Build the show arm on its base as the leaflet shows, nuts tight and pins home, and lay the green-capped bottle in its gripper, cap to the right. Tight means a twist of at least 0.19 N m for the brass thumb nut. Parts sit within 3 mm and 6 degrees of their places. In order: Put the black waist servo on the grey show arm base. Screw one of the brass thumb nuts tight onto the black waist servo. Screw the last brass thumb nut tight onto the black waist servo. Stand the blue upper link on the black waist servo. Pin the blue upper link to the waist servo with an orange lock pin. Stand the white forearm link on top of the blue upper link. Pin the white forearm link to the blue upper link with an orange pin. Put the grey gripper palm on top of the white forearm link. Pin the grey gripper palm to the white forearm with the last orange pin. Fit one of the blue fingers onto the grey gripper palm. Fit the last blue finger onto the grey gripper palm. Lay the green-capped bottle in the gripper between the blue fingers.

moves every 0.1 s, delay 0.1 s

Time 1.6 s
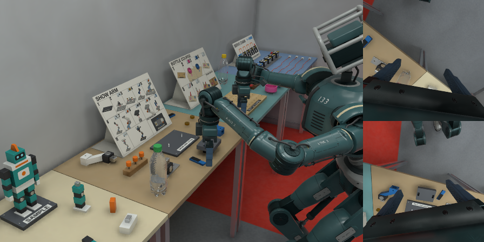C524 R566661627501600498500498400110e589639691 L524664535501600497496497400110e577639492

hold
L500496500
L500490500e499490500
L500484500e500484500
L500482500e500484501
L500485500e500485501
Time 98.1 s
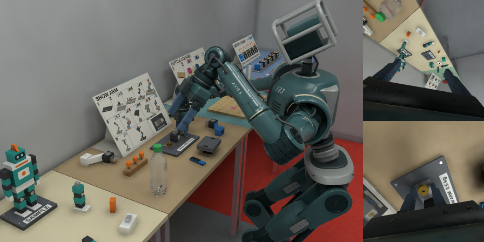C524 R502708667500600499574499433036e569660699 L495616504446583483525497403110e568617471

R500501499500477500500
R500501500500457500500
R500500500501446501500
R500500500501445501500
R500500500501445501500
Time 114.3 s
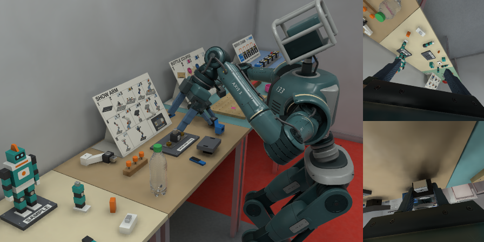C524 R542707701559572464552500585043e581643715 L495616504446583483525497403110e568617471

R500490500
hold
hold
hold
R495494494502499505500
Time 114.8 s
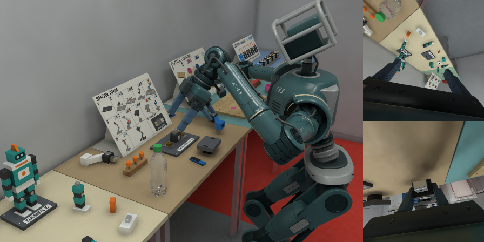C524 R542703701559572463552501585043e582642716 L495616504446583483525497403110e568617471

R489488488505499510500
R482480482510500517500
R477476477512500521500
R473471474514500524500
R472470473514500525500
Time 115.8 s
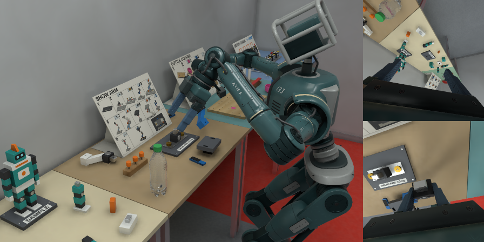C524 R518677679493600504550500587043e584624718 L495617504446583483525497403110e568617471

R472467474515500524500e482482486
R471469476514499524500
R472473479514499523500
R476484487513500520500
R481497496510500517500
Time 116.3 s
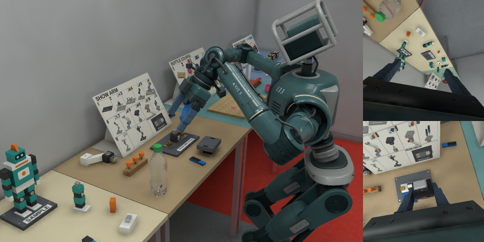C524 R505661667455585527550499587043e576618712 L495616504446583483525497403110e567617471

R487514504507499513500
R491524508505499509500
R496524506503500504500
R499518502
R500510500
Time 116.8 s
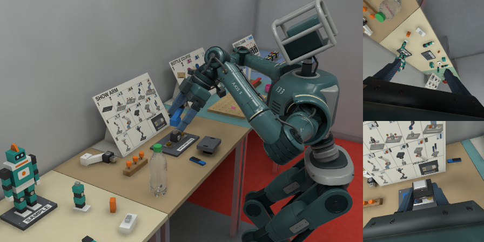C524 R499667668439570537550498587043e574622710 L495616504446583483525497403110e567617471

R500504501
R500501500500500501500
hold
R501500500
hold
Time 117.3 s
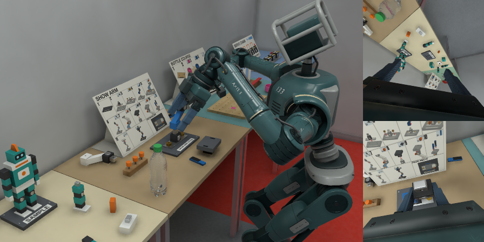C524 R499670668438569537550498587043e573624710 L495616504446583483525497403110e567617471

hold
hold
R500502500
R501505501
R501507501
R500508500501500500500
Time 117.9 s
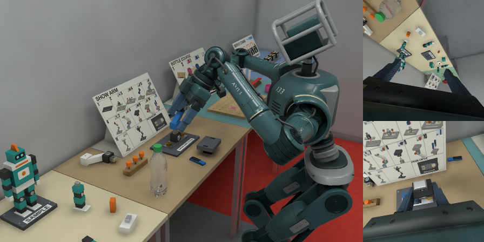C524 R499671668438570537550498587043e573624711 L495616504446583483525497403110e567617471

R500510500
R500514501
R501512501e498502498
R501508501
R500505501
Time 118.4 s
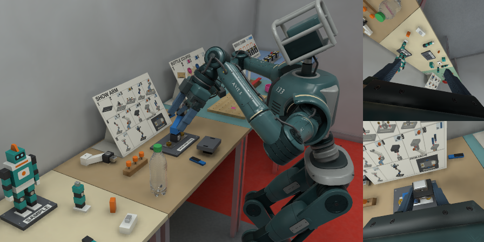C524 R499677668438569537550498587043e573626710 L495616504446583483525497403110e567617471

R500503501
hold
hold
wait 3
R500502501500500499514 L495504509500500500460
R501501501 L490508520499500499460e490492507
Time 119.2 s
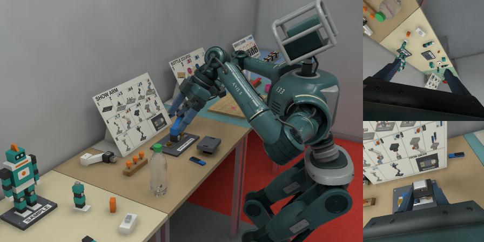C524 R499678668438569537550498587043e573626710 L495616504446583483525497403110e567617471

R506494497 L485514531499500497460
R513486493 L483516538499500496460
R521476489 L482519542499500495460
R528466487500500499500 L483518543499501496460
R525466500498502500500 L482519543499501496500
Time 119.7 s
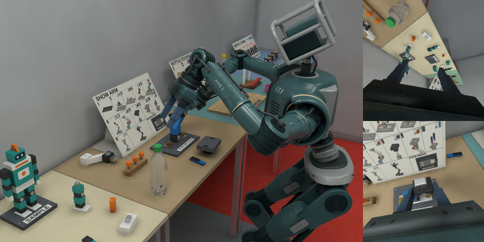C524 R503674666439570537550498587052e573624710 L487624521451585482524493403071e557613478

R518470515496505500500 L479522544498501495500
R516468529494507500500 L480521545498501496500
R517467535493508500500e537491521 L482520545499501497500e475496533
R517469538493508500500e540493520 L484522543500501496500e477497533
R516468538493508501500e539496517 L485525544500501496500e478501534
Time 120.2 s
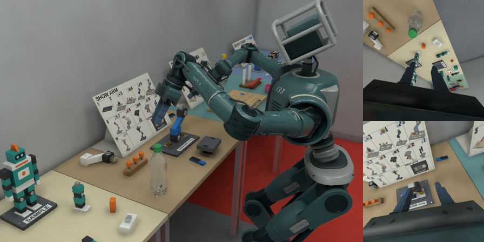C524 R514656675442572537558504581057e586619718 L477635544458588480522489403040e542611495

R516467538493508501500e536497513 L487527543
R516466537493509500500 L489528544500500498500
R516467537494509500500 L492529542501501498500
R516468537494509500500 L492532541
R516467538494509501500 L493534539502501500500
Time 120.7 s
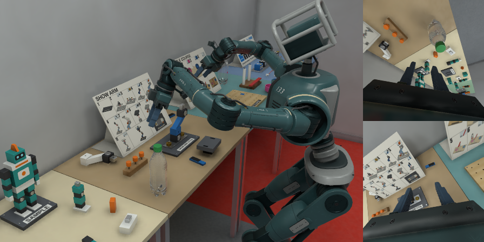C524 R523639695447576536569515570057e605617725 L471649567463591480521488403040e531613514

R516467537494509501500 L494534540503501500500
R516468537494509500500 L494535539503501501500e492513528
R515469536494509500500 L494536539503501501500
R514473532495508500500 L495536538503501501500
R511478526496506500500 L495536538503501501500
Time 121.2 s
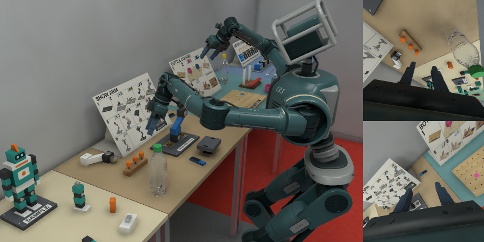C524 R532622715452580535580523556057e614618727 L468668588463591485519491402040e526621529

R508484518498505500500 L494536536503502502500
R505490512499503501500 L493535533503501502500
R502495505 L491535525502501501500
R501499502500501500500 L490533516502501500500
R500500500 L490525507
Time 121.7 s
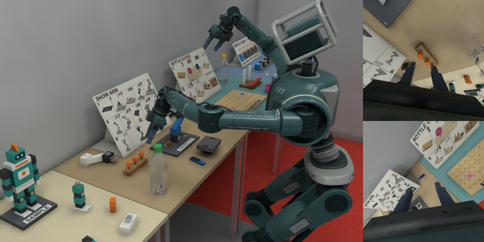C524 R536614724454581535583526549057e616617727 L464687606461591489518496402040e525632546

L492518501e501506507
L496509500500500501500
L498503499
L500501500
hold
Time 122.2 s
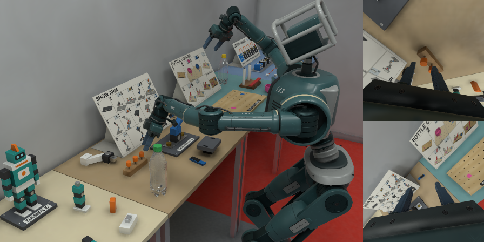C524 R536614724454581535584526548057e615617727 L461695608460591490517497402040e526636549

hold
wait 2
L497508499500501500500
L493516498500502500500
L492519498
L493515499
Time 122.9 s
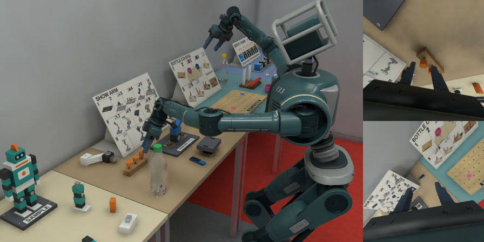C524 R536614724454581535584526548057e615617727 L460699607460591491516497401040e526638550

L497510499
L498504499
hold
hold
L500501500500500500460
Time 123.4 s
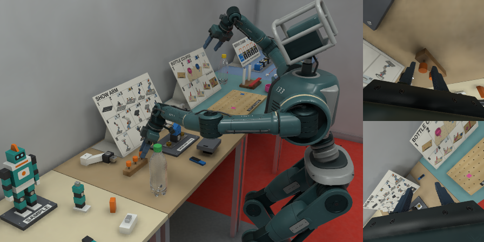C524 R536614724454581535584526548057e615617727 L458703607460591491516497401040e526641552

hold
L500500500
hold
hold
hold
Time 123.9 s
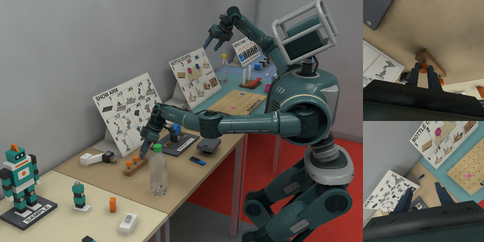C524 R536614724454581535584526548057e615617727 L458703607460591491516497401020e526641552

L500498500
L500490500
L500481500
L500479500
L500484500
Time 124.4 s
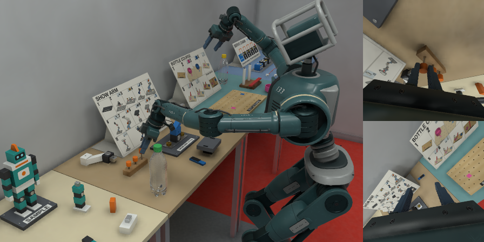C524 R536614724454581535584526548057e615617727 L458698607460591491516497401020e526639551

L500492500
L500497500
hold
hold
L500499501498506500500
L500498502495513500500
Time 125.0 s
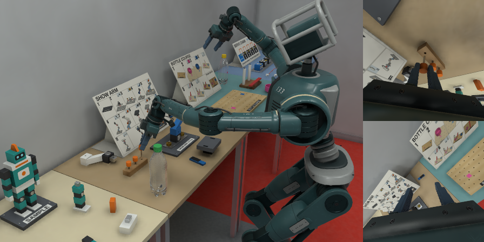C524 R536614724454581535584526548057e615617727 L458695607460591491516497401020e526637550

L500497504493520501500
L501497505492525501500e499494494
L501497505491528501500
L501497505491528501500
L501496505491528502500
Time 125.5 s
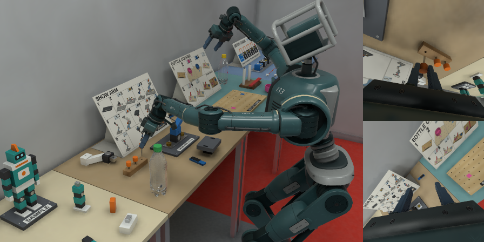C524 R536614724454582535584526548057e615617727 L458694609456590495478485404020e525635548

L501496506490529502500
L501496506490529502500
L501497505490528503500e499494496
L500497505490528504500
L501496505490528504500
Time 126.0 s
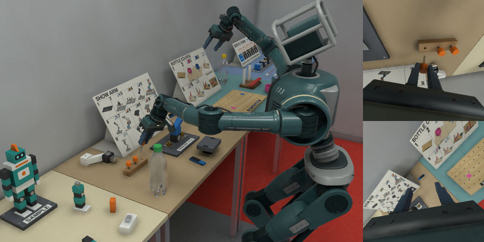C524 R536614724454582535584526548057e615617727 L459692611452588504435467432020e525633545

L502497505489528504500
L503496505489528505500
L506496505489527507500
L508496505488526508500
L510496506488526509500e500490493
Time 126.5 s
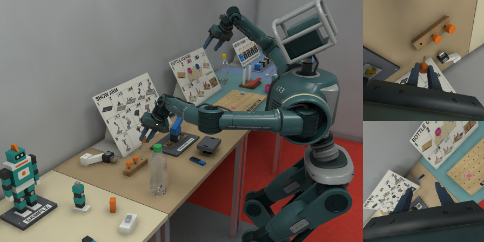C524 R536614724454582535584526548057e616616727 L460690613448585512415451480020e525632542

Re502500500 L512496506487526509500
L514496506487525510500
L516496507487525511500
L519500507487524512500
L520500509486524513500
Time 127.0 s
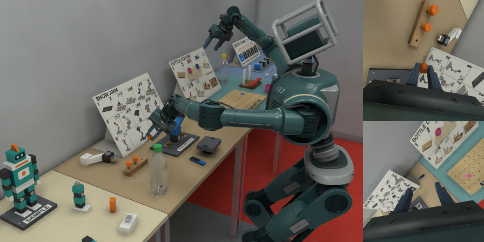C524 R536614724454581535583526549057e616616727 L466688616441578519428438531020e525626538

L522501511486523513500
L525503513486522514500
L527505515486522515500
L529507516486522515500
L530508516486521515500
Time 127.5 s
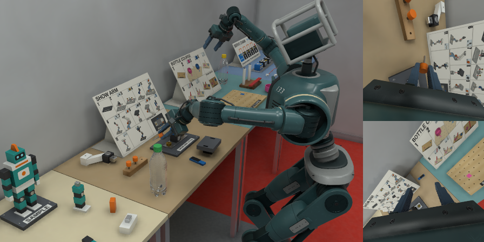C524 R536614724454582535584526548057e616616727 L478688622431567527467438571020e525623539

L531508516485520516500
L531508516485519517500
L531508517485519517500e504495528
L531508517484518518500
L531508517484517518500
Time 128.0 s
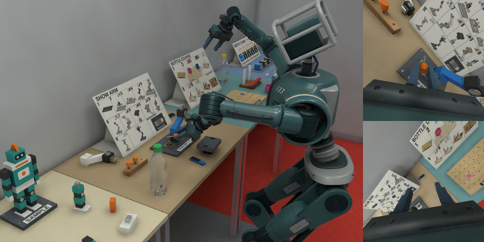C524 R536614724454582535584526548057e616616727 L494692631425555538514458590020e526621549

L530508517484517518500
L527507516485516517500e507504527
L518505516487513514500e505510519
L508504516491509510500e502517511
L497503514495505506500e499516502
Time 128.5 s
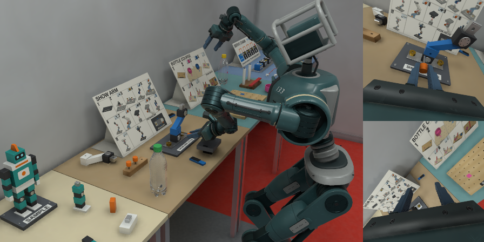C524 R536614724454581535584526548057e616616727 L508695640422542547549493587020e530622564

L490501511498503503500e499510499
L491501506
hold
L499499500
hold
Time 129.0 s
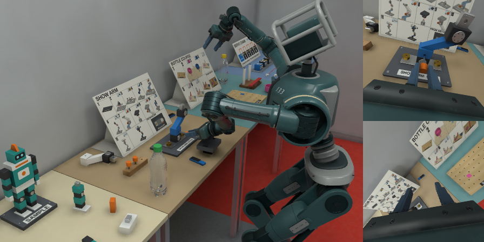C524 R536614724454582535584526548057e616617727 L505696645422540549554501584020e530627565

hold
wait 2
L497501502499500500500e500504501
L494501504e499506498
L491500505499500500500e499507498
L489500506e499507498
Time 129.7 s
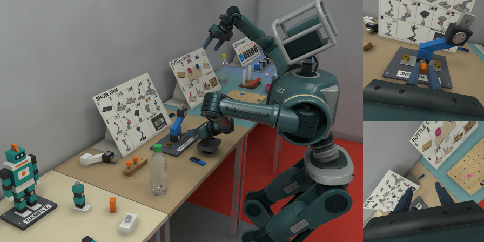C524 R536614724454581535584526548057e616616727 L504696646422540548553501585020e529628565

L487500507e499506498
L487500507
L489500507
L491500506
L495500504
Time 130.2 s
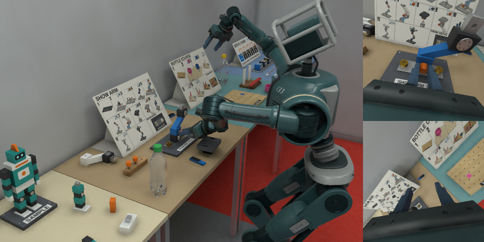C524 R536614724454581535584526548057e616616727 L497696650422540548553502584020e529631565

L498500501
L498500501
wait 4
L498500501500500501515
hold
L498500501
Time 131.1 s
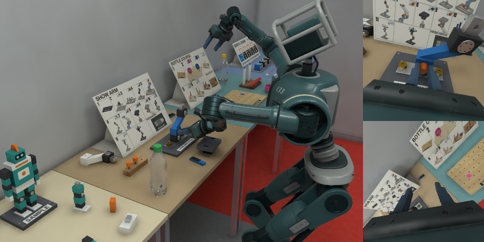C524 R536614724454581535584526548057e616616727 L496696651422540548553502585026e529631565

hold
hold
hold
L504498498
L510494493
L517488489
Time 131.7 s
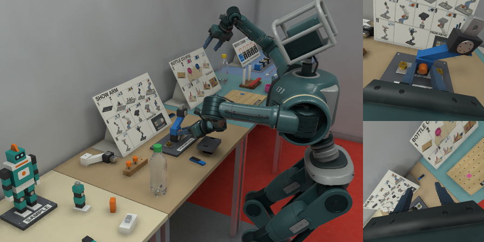C524 R536614724454582535584526548057e616616727 L498695650422540548554502584035e529631565

L521483487
L519475490
L511465495
L504457499
L501453500e503467490
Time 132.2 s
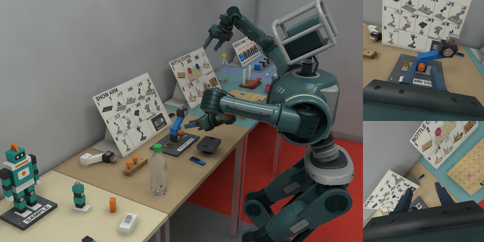C524 R536614724454581535584526548057e616616727 L506682645422540548554502584035e528622560

L500452500e505466490
L500453500e506469490
L500458500e506473490
L501465501
L500473501
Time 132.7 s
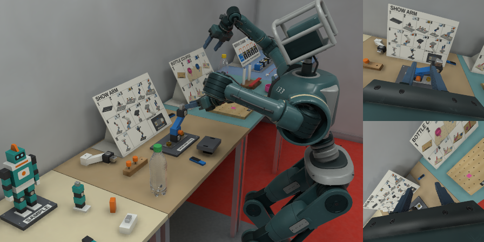C524 R536614724454581535584526548057e616616727 L506658645422540548554502584035e531606555

L499481500
L499490499
hold
hold
hold
B503500496
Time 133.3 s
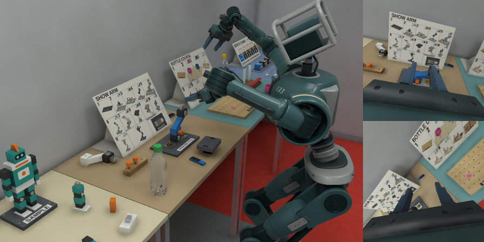C524 R536614724454582535584526548057e616616727 L506651645422540548554502584035e532601553

B513501485
B528502469
B543502454
B553502443
B558502438
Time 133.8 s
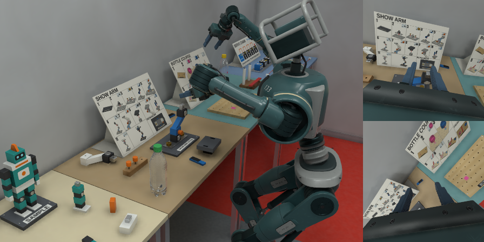C524 R536614734458581540588526540057e617616729 L499651659427540556562502579035e519601562

B560502436
B557501439
B548501448
L502499500500500500500 B536501460
B522501475
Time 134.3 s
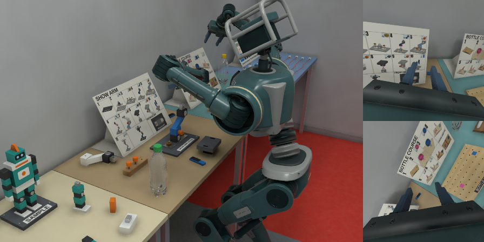C524 R541614758468582548595526519057e618616734 L487652693442540571578502562035e482601597

hold
hold
hold
hold
hold
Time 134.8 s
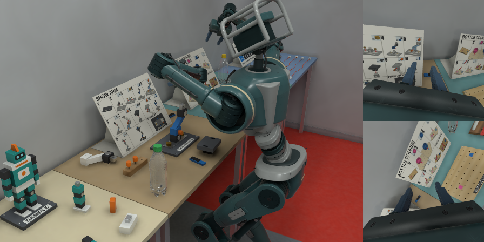C524 R542614759469581549595526517057e618616734 L487651695443540572579502561035e480601599

hold
L493503491500498496505
L485506481500495490500
L476510470500492485500
L470514462500490481500
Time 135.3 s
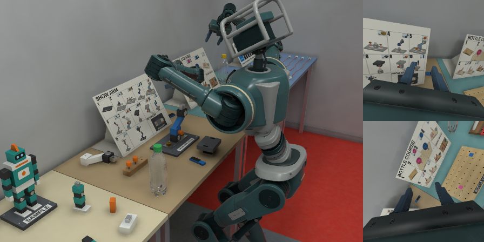C524 R542614759469581549595526517057e618616734 L483653690444545569576495565040e478602595

L467516459500489478500
L466516459500489478500
L466515459500489479500
L466515459499489479500e492509451
L466515459498489480500e496507453
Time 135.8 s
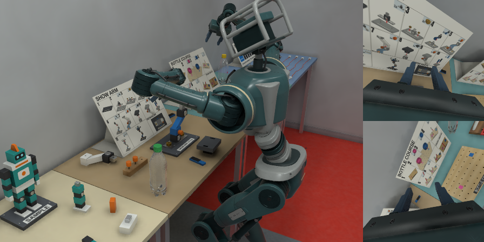C524 R542614759469581549595526517057e618616734 L463663665454568558551467579040e467609565

L466515459498489481500
L466516459498489482500
L467515459497489484500
L467515460496489485500
L466516459495489486500
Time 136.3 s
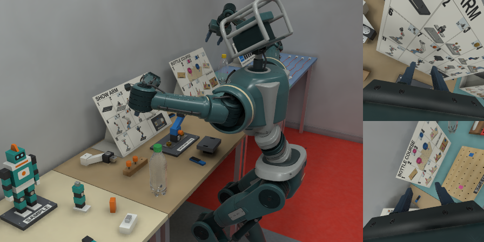C524 R542614759469581549595526517057e618616734 L445671643468583546522459588040e467615545

L466515459495488487500e504506480
L466515459494488487500e503505486
L466515460493487488500e502505491
L465516459492486489500e500506496
L464518463491484489500e497505506
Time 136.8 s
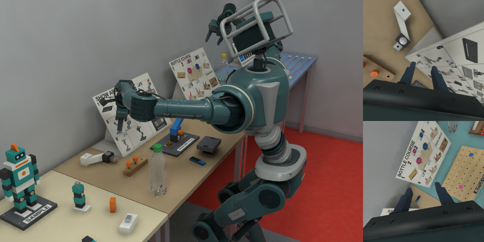C524 R542614759469581549595526517057e618616734 L429679623479592532495466594040e468618538

L463521468490483488500
L463527478488482487500
L464530487487481488500
L472533494488484491500
L480534497492489494500
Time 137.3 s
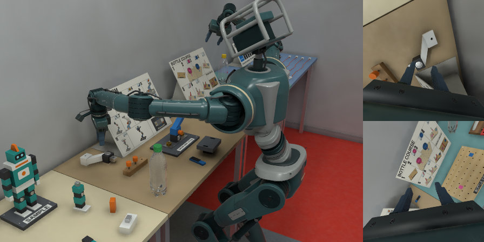C524 R542614759469581549595526517057e618616734 L410692610494599508460490591040e465623551

L489529499495494497500
L495521500
L499511501
L500505501
hold
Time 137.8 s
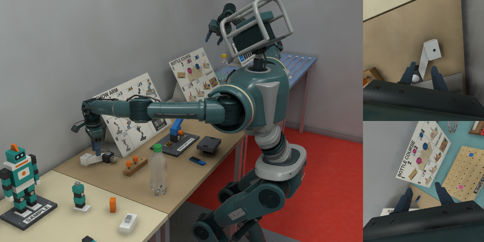C524 R542614759469581549595526517057e618616734 L407704610498600502453497588040e464632564

hold
hold
hold
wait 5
L501509499
L501518499500499501500e499505502
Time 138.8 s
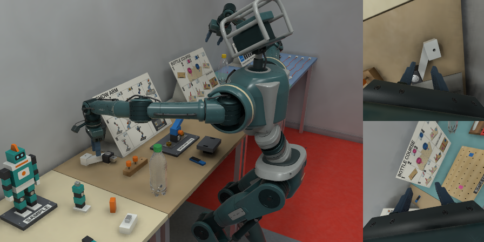C524 R542614759469581549595526517057e618616734 L407704610498600502453497588040e464632564

L501521499
L501517500
L500511500
L500505500
hold
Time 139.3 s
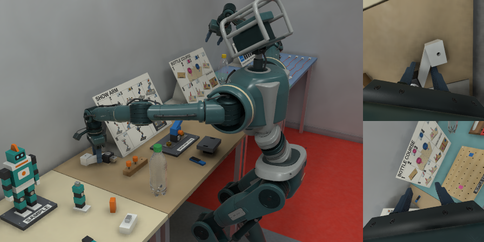C524 R542614759469581549595526517057e618616734 L407712610497600502452497588040e464635565

hold
hold
L500500500500500500460
hold
hold
hold
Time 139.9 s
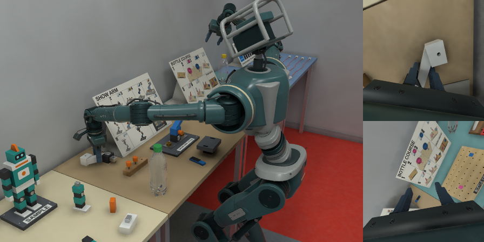C524 R542614759469581549595526517057e618616734 L407713609497600502452497588023e464635565

hold
hold
L500497500
L500491500
L499485500
L500482500
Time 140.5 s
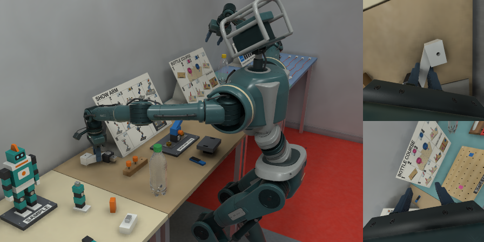C524 R542614759469582549595526517057e618616734 L407710609497600502452497588020e464634564

L500483500
L500487500
L500493500
hold
hold
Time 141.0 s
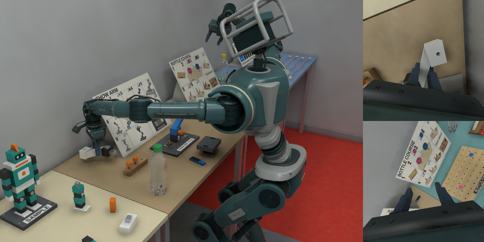C524 R542614759469581549595526517057e618616734 L407704609497600502452497588020e464631563

hold
L500488500
L501475500
L501461500e501480495
L500454500e502476497
